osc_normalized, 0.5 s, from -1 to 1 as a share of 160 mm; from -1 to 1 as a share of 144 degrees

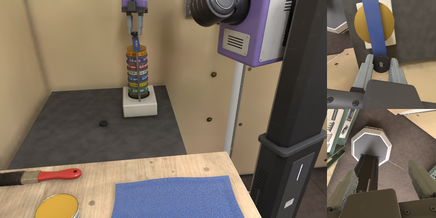R 290 -80 1126, 0 0 -100, 34 -94 0, 94. L 476 310 1096, -13 11 -98, 66 75 0, 30. Base. Camera -528 729 1339, 76 -42 -49, -48 -88 -1

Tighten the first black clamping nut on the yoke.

[0.000, 0.000, 0.000, 0.000, 0.000, 0.000, -1.00, -0.001, -0.001, -0.004, -0.003, -0.001, 0.003, 0.10, 0.000, 0.000, 0.000]
